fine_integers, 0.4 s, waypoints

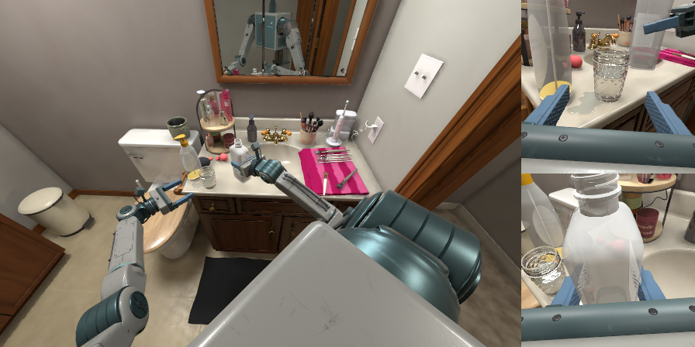R 624 -396 138, 94 -1 -34, 0 -100 3, 55. L 705 -157 65, 3 -100 -5, -100 -3 0, 94. Camera 115 -58 657, 52 -48 -70, -67 -74 0
62382,-39619,13782,25576,323,17876,5513,70505,-15706,6498,12739,-12274,12060,9400

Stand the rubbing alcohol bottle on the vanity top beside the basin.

62020,-39586,11244,25814,44,17986,5026,70537,-15690,6475,12744,-12270,12060,9400
